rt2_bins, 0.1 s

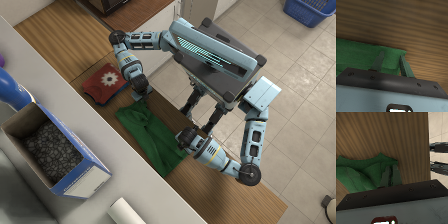R 355 -233 932, -1 0 -100, -99 12 1, 7. L 400 126 931, 0 0 -100, 10 99 0, 41. Base. Camera 691 257 2134, -29 -26 -92, -69 72 2

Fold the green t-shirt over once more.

0 128 128 125 128 128 128 236 128 128 125 128 128 128 159 128 128 128
